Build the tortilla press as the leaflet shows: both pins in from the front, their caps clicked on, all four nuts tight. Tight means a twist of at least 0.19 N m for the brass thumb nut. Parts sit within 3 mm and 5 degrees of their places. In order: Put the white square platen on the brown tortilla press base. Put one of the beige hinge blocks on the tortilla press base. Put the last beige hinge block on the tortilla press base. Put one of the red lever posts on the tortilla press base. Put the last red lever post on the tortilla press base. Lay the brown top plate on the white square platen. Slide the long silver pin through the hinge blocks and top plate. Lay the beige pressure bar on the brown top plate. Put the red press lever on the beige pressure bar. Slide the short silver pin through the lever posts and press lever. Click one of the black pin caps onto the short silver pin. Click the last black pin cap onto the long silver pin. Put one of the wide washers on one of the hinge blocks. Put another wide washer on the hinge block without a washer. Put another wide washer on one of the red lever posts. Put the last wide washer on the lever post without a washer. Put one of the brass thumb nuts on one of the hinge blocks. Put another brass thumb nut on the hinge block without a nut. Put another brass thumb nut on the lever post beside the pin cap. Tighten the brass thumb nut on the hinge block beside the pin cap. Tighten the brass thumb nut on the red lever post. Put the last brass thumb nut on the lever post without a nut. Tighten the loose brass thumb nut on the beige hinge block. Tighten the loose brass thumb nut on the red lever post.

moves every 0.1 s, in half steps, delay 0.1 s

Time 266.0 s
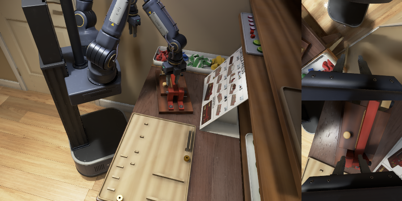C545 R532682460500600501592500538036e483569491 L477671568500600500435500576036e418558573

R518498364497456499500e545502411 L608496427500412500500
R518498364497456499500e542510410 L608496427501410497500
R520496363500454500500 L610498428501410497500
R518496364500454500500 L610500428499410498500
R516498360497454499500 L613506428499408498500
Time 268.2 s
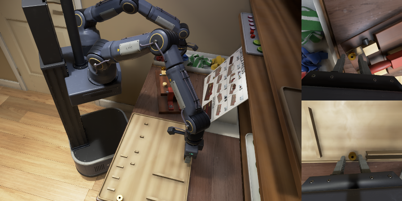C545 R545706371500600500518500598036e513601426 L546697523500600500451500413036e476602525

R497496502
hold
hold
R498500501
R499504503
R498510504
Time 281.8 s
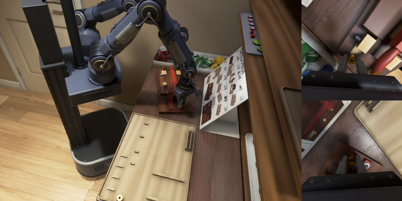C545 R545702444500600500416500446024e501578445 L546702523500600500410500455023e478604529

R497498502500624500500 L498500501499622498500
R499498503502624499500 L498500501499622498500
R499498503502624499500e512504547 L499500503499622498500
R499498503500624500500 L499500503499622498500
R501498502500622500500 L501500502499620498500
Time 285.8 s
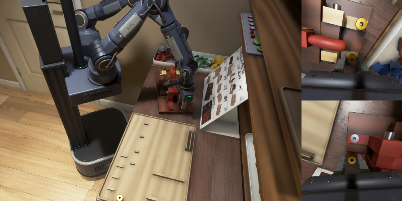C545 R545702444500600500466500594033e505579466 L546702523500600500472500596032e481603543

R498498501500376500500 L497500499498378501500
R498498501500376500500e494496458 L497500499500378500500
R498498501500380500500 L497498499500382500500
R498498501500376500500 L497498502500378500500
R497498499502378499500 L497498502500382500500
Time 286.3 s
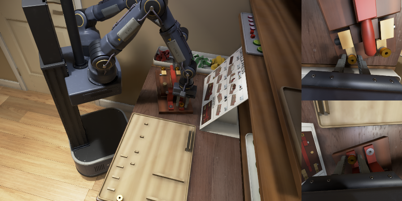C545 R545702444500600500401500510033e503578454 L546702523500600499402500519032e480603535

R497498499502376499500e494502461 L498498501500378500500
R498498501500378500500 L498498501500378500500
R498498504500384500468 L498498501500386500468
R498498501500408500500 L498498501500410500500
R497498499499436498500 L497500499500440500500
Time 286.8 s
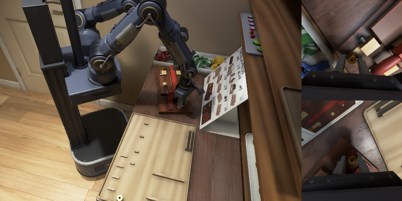C545 R545702444500600500444500417030e501578444 L546702523500600500435500424032e478604527

R498498501499470498500 L497500502500470500500
hold
R498498501500500500500
hold
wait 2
R498498501500518500500 L497498502500518500500
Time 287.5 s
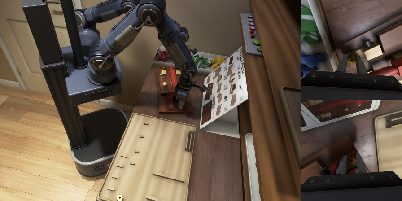C545 R545702444500600500461500408024e501578442 L546702523500600500451500413023e477605525

R498498501500542500500 L497498502500542500500
R498498501500578500500 L497500502500576500500
R498498501500606500500 L497500502500604500500
R498498501500618500500e509498542 L497498502500616500500
R498498501500622500500 L498498504499622498500
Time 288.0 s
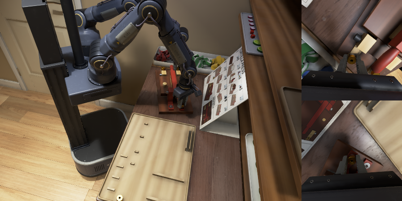C545 R545702444500600500415500448024e502578446 L546702523500600500410500457023e478604529

R498498501500620500500 L498498504499620498500
R499498503500624500500 L499498503500622500500
R499498503500622500500e511504546 L499498503500620500500
R499498503500622500500 L499498503499618498500
R501498502500624500500 L501498502499620498500
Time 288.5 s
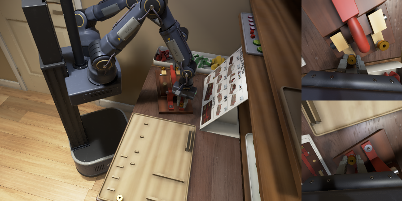C545 R545702444500600500415500552024e504578457 L546702523500600500420500560023e480603537

R501498502500622500500 L501498502499620498500
R501498502500622500500e512514554 L501498502499622498500
R501498502500624500500 L501498502499622498500
R501498502500622500500 L503498501499620498500
R502498499500620500500 L503498501499618498500
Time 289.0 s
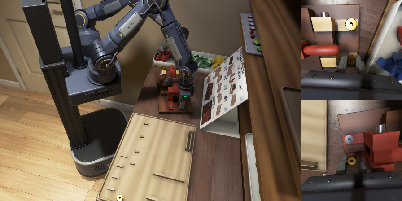C545 R545702444500600500509500600024e506580469 L545702523499600500515500599023e482604545

R502498499500624500500e512524554 L502498499499622498500
R502498499499622498500 L502498499499620498500
R502498499497624499500 L502498499499622498500
R502498499498624501500 L501498497497622499500
R501498497500622500500e511536553 L501498497497620499500
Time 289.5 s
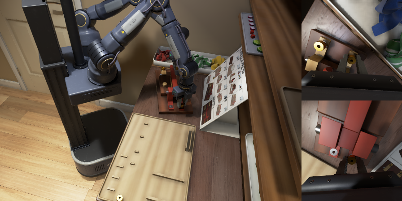C545 R545702444500600500593500536024e508586482 L546702524500600501595500532023e483606552

R501498497499624498500 L501498497497622499500
R499498498497622499500 L499498496497620499500
R499498498498624501500 L499498496499620498500
R499498498498624501500e507540541 L498498497499620498500
R499498498500618500500 L498498497499616498500
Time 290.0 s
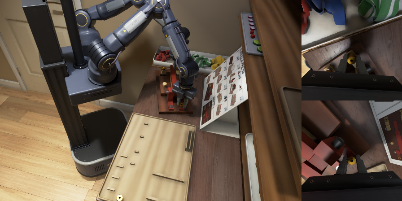C545 R545702444500600500574500432024e510594494 L546702523500600500573500431023e485609559

R499498498500594500500 L498498497499592498500
R497498499500558500515e503524519 L496498498500558500515
R497498499500514500509 L496498498498512501509
R497498499500470500500 L496498498497470499500
R497498499500426500500 L496500498500428500500
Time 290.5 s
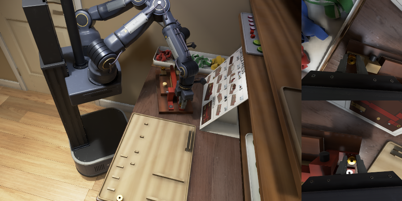C545 R545702444500600501529500404028e511600500 L546702523500600500529500404023e485612562

R496498501498394501500 L496500498500396500500
R497498499500380500500e496470469 L498498501500382500500
R497498499500376500500 L499496503499378498500
R497498499500378500500 L498498501500380500500
R497498502500374500500 L497498499498378501500
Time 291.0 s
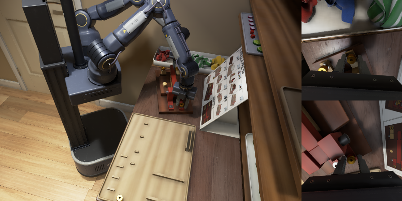C545 R545702444500600500596500471033e510593492 L546702523500600500595500468032e484608557

R497498502500376500500e494472458 L498498501498380501500
R498498501500378500500 L498498501500380500500
R498498501500380500500 L498498501500380500500
R497498499500380500500 L496498501500380500500
R497498502500378500500e494480454 L497498502500380500500
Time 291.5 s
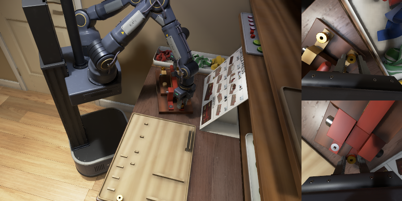C545 R545702444500600500568500573033e508584480 L546703523500600499572500570032e483605551

R497498502500376500500 L498498501500380500500
R498498501500378500500 L498498501500380500500
R497498499500380500500 L497498499500380500500
R498496501500380500500e493490457 L498498501498382501500
R498496501500378500500 L498498501498382501500
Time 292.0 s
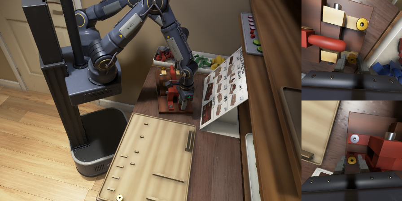C545 R545702444500600500465500594033e506579466 L546703523500600500472500596032e481603543

R498498501500376500500 L497498502500378500500
R497498499500378500500e493496457 L496500501500380500500
R497498499500376500500 L497500499500378500500
R498498501502378499500 L498498501500378500500
R498498501502378499500e494500461 L498496501500378500500
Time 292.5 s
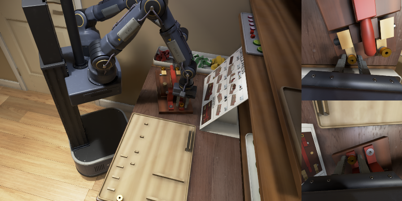C545 R545702444500600500400500509033e503578455 L546703523500600500402500519032e480603535

R498498501499378498500 L497498502500382500500
R497498502499378498500 L497500502500382500500
R498498501500384500468 L497498499500386500468
R497498499500408500500 L497498499500410500500
R498498501500438500500 L498498501500438500500
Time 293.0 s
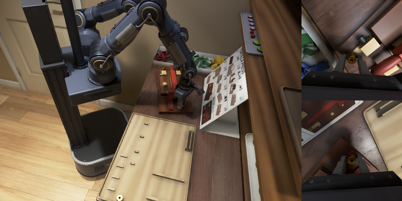C545 R545702444500600500444500417033e501578444 L546702523500600500434500425032e478605527

R497496502500470500500 L498498504500470500500
R497496499500490500500 L498498501500490500500
hold
hold
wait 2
R497496499500520500500 L498498501499510498500
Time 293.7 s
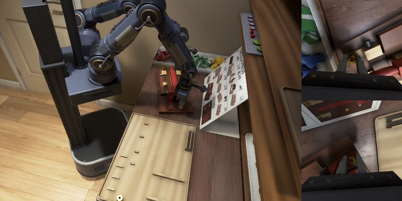C545 R545702444500600500462500408024e501579441 L546703523500600500451500413024e477605525

R496498501500544500500 L498498501499520498500
R496498501500578500500 L498498501500536500500
R497498502500606500500e508498538 L498498501500548500500
R497498502500620500500 L498498501499556498500
R498498501500622500500 L498498501499558498500
